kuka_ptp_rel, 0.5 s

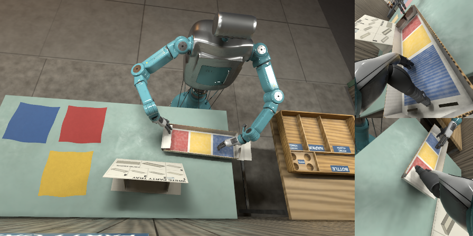R joints 45 56 -33 94 76 -86 -55, 472 -366 891, -1 -32 -95, 25 92 -31, 26, tips 56 104 74, 26 143 97, 2 145 110. L joints 74 29 -84 66 97 -49 -52, 568 124 820, 6 7 -100, -22 97 5, 96, tips 15 12 123, 21 -105 124, 5 -105 125. Torso joints 304. Base. Camera 960 -376 2076, -42 11 -90, 0 99 13

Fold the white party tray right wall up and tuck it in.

R: PTP_REL {A1 -0.74, A2 2.20, A3 5.40, A4 -6.62, A5 10.99, A6 -0.64, A7 -9.70}
R: GRIP(25.0)
R: SET_middle({middle_x 2.1, middle_y 3.3, middle_z -2.2})
L: SET_middle({middle_x -0.7, middle_y -2.2, middle_z -0.1})
